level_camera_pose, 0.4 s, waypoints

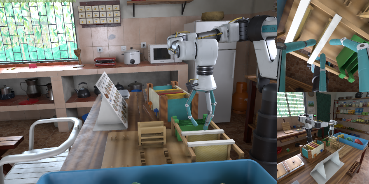R 241 347 753, 0 100 0, -5 0 100, 38, tips 0 -26 200, 22 13 200, -22 13 199. Base. Camera 496, -1 26 97, 100 4 0
R560587438500600500495500600038t500500500i500500500m500500500 B500500500

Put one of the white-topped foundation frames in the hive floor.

R560595439500600500495500600039
